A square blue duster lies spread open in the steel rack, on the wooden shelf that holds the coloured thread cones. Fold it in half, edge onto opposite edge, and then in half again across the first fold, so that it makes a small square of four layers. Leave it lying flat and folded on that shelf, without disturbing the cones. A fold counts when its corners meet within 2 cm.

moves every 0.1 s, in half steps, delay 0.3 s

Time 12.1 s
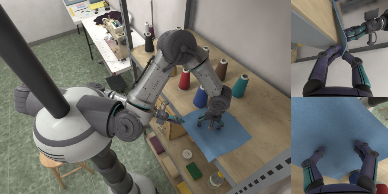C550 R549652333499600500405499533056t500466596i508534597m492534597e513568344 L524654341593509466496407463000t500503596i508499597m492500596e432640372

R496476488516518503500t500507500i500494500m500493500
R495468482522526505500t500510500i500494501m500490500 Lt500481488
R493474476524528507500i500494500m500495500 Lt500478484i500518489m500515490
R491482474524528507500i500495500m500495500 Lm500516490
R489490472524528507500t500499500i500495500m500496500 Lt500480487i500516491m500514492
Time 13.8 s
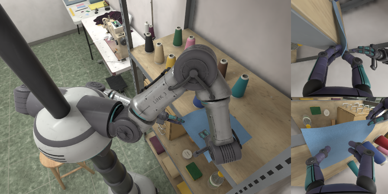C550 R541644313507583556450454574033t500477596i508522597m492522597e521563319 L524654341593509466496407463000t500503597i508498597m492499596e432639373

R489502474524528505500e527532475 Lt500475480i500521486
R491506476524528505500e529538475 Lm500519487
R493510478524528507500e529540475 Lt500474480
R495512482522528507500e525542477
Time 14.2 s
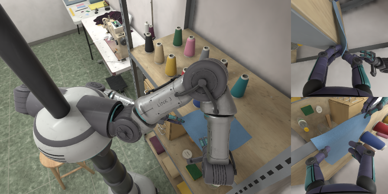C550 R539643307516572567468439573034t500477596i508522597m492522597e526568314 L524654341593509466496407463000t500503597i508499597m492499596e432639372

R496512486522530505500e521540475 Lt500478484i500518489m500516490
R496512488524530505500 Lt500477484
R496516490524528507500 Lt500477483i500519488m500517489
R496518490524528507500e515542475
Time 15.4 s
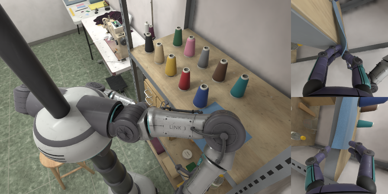C550 R537652299556538574516408536034t500477596i508522597m492522597e537594297 L524654341593509466496407463000t500503597i508498597m492499597e432639372

Lt500478484m500516490
Lt500477483i500519488
Lm500517489
R508500508 Lt500476482i500520487m500518488
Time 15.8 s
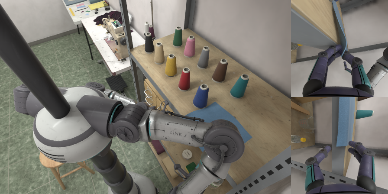C550 R537655298564532570522405524034t500477596i508522597m492522597e537600294 L524654341593509466496407463000t500503597i508498597m492499597e432639372

R519504523 Lt500475481
R527506533e503482518 Lt500477484i500518489m500516490
R529502533e503484522 Lt500481488i500515491m500513492
R527500529e503484522
R521498523 Lt500480487i500516491m500514492
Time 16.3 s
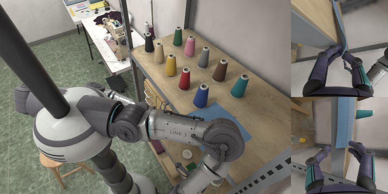C550 R539655300564532570522405524034t500477596i508522597m492522597e537599295 L524654341593509466496407463000t500503597i508498597m492499596e432639372

R514496514 Lt500479486i500517490m500514491
R506492506 Lm500515491
R500488500 Lt500478484i500518489
R496484498 Lt500481488i500515491m500513492
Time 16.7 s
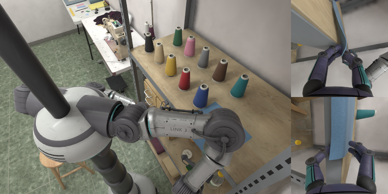C550 R544656306564532570522405524034t500477596i508522597m492522597e538595299 L524654341593509466496407463000t500503597i508498597m492499597e432639372

R492482498
R490482496
R492482496 Li500516491
R494486498 Lt500480487m500514492
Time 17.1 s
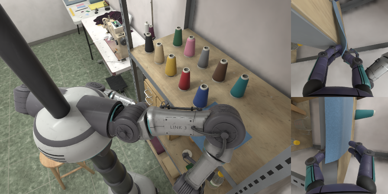C550 R545653307564533570522405524034t500476596i508522597m492522597e537593300 L524654341593509466496407463000t500503597i508498597m492499597e432639372

R496490500 Lt500479486i500517490m500514491
Lm500515491
Lt500478484i500518489
Lm500516490
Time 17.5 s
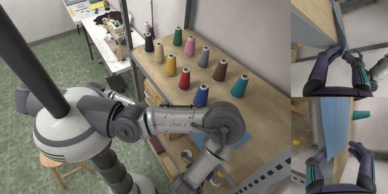C550 R543650306564533570522405524034t500477596i508522597m492522597e537591301 L524654341593509466496407463000t500503597i508498597m492499597e432639372

Lt500477483i500519488
Rt500504500i500497500m500496500 Lm500517489
R500502500t500505500i500495500m500495500 Lt500476481i500520487
R500504500t500505500m500495500 Lt500475481m500518488
R498504498t500506500i500495500m500495500 Li500521486
R498504498t500506500i500495500m500495500 Lt500474480m500519487
R498504498t500506500i500495500m500495500 Lt500474479i500522485
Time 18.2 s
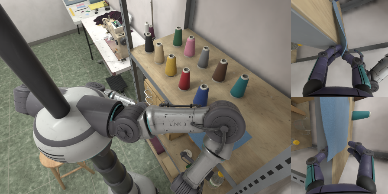C550 R543650306564532570522405524030t500479596i508520597m492519597e537591302 L524654341593509466496407463000t500503597i508498597m492499597e432639372

R498504500t500506500i500495500m500495500 Lt500474478m500520486
R498504500t500506500i500495500m500495500 Lt500473478
R498504498t500506500i500495500m500494500 Lt500473477i500523484m500521485
R498504498t500506500i500495500m500494500 Lt500472476i500523483
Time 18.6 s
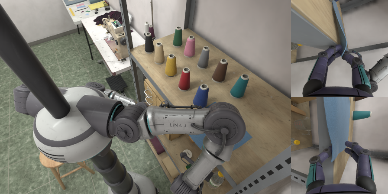C550 R543651306564532570522405524016t500487596i508514597m492513597e537592301 L524655341593509466496407463000t500503596i508498597m492499596e432639372

R498506498t500506500i500495500m500494500 Li500524483
R498506498t500506500i500495500m500494500 Lt500472475m500522484
Rt500506500i500495500m500494500 Lt500475480i500521486m500519487
R500504500t500507499i500494499m500493499
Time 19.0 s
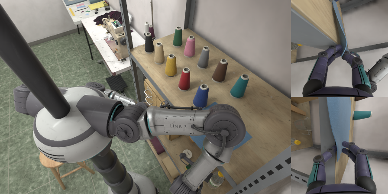C550 R542652305564532570522405524005t500493596i508509597m492508597e537593300 L524655341593509466496407463000t500503596i508499597m492499596e432639372

Ri500493499m500492498 Lt500480487i500516491m500514492
Rt500504498i500492499m500492498 Lt500481489i500515492m500513493
Ri500491499 Lt500481488
Rt500507497i500495498m500494498 Li500516491m500513492
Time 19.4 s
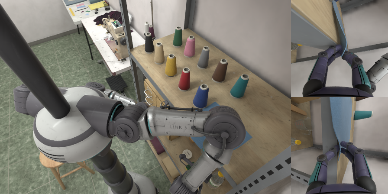C550 R542653305564532570522405524000t500496598i508507598m492505599e537594300 L524654341593509466496407463000t500503596i508499597m492499596e432639372

Rt500521488i500485491m500485491 Lt500480486m500514491
Rt500532475i500476483m500476483 Lt500479486i500517490m500515491
Rt500535464i500471476m500471475
Rt500533466i500471478m500472477 Lt500478484i500518489m500515490
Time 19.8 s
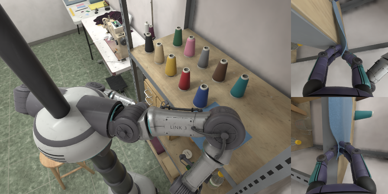C550 R542653305564532570522405524000t500494598i508504599m492503599e537594300 L524654341593509466496407463000t500503597i508498597m492499597e432639372

Lm500516490
Ri500473479 Lt500477483i500519488
Lm500517489
Lt500476482i500520487
Lt500475481m500518488
Lt500475480i500521486
Lm500519487
L500498498t500474479i500522485
L498496496498502500500t500474478m500520486
L498496494498504498500t500475481i500520487m500518488e498506498
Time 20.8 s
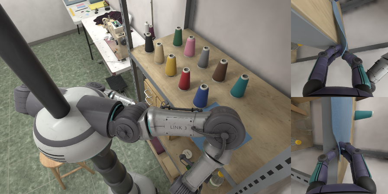C550 R542653305564532570522405524000t500498597i508503597m492500597e538594300 L524654341593509466496407463000t500503597i508498597m492499597e432639372

L496496494498504498500t500481488i500515491m500513492
L496496492500504500500
L496496492500504500500
L496498494500504500500e496502498
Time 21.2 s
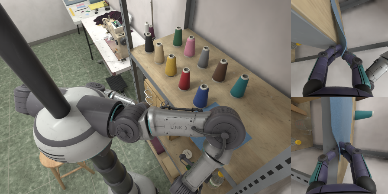C550 R542653305564533570522405524000t500498597i508503597m492500597e538594300 L524654340593508464494407464000t500503597i508498597m492499597e432640372

L494500494500504500500e496504498
L494500494500504502500e498502500
Le498502500
hold
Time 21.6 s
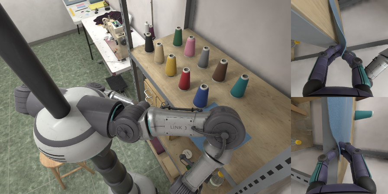C550 R542653305564533570522405524000t500498597i508503597m492500597e537594300 L523653339592508461493407464000t500503597i508498597m492499597e432640372

L498500500502500500500e498504500
L498498502502498502500e498506500
Le496502500
L500496504500496500500e498500502
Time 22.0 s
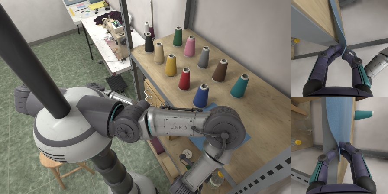C550 R542653305564533570522405524000t500498597i508503597m492500597e537594300 L522653338591509460494407464000t500503597i508498597m492499597e431640372

L500496506500494498500e498502502
L500494506500494498500e498502502
L500492504498496496500e498500502
L500492504498496496500
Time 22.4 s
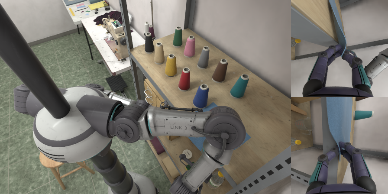C550 R542653305564532570522405524000t500498597i508503597m492500597e537594300 L522653339592510462495407463000t500503597i508498597m492499597e430641372

L500494504
L500494502500498498500
L500496502500498498500
L500496502500498498500
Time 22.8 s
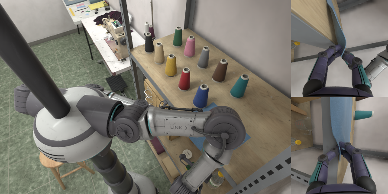C550 R542653305564533570522405524000t500498597i508503597m492500597e538594300 L522652340593507465494407464000t500503597i508498597m492499597e430641372

hold
hold
hold
R498490500502500500500 L498492500488498506500
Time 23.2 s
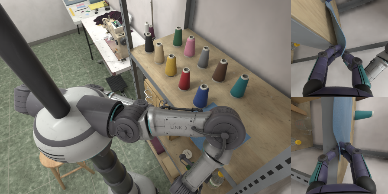C550 R542653305564533570522405524000t500498597i508503597m492500597e538594300 L523651340594506466493407464000t500503597i508498597m492499597e430642372

R496482502506500500500 L498486500478494513500
R496478502508500498500 L498482502471492515500
R498476502508500498500 L498482502471492515500m500513493
R498476502508500500500 L498482502471494517500
R498478502508500500500 L498482502471494517500
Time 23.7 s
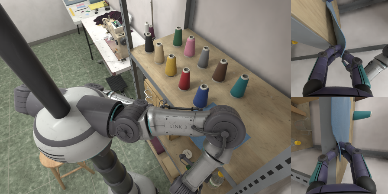C550 R542651305564531570522405522000t500498597i508503597m492500597e537594300 L522649340594508467498404472000t500503597i508498597m492499596e430641373

R498478502508500498500e494482494 L498480502471492515500
R498476500508500498500e492480492 L498478502473492515500
R498468502506500500500e492472504 L496470500475494515500
R500458504502498504500e491460522 L496460502477494515500
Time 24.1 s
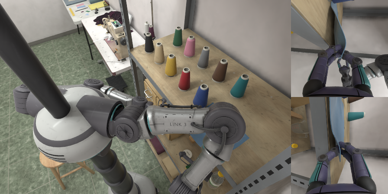C550 R541646306564527572522404517000t500498597i508503597m492500597e537592301 L522646341595512470511401493000t500503597i508498597m492500596e431637376

R502438506496496510500e481438541 L498442504483494515500
R506424508494496512500e466418555 L498424506487496516500
R510420510492496512500e452414558 L496418504492496514500
R512424512492494512500e444422556 L494422500492494510500
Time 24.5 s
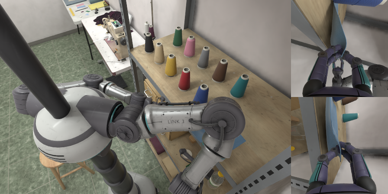C550 R541640306563525573522403513000t500498597i508503597m492500597e535585302 L522640341594518472521403512000t500503597i508498597m492500596e432632379

R514434514494490506500e446438542 L494434498492492504500
R516444515496486500500e459458531 L494446500494490500500
R517448517498484498500e469472529 L494450498496490496500
R517450519498484498500e467474523 L494452498496490496500
